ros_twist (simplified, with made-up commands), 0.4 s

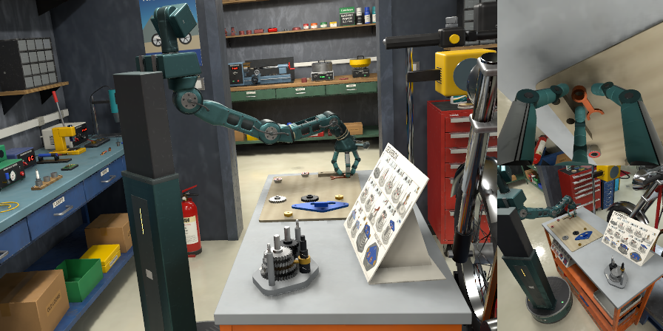R 656 -266 33, -1 -1 -100, -97 24 0, 41, tips 0 -29 152, 25 15 152, -25 14 152. Base. Camera -1019 -1702 633, 61 76 -24, 76 -64 -9

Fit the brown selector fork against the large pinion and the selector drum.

twist: {linear: {x: 0.000, y: -0.001, z: -0.014}, angular: {x: 0.00, y: 0.00, z: 0.00}}
gripper: {position: 0.039}
thumb: {thumb_x: 0.000, thumb_y: 0.005, thumb_z: 0.000}
index: {index_x: -0.007, index_y: -0.002, index_z: 0.000}
middle: {middle_x: 0.005, middle_y: -0.003, middle_z: 0.000}
cmd_vel: {linear: {x: 0.000, y: 0.000}, angular: {z: 0.000}}
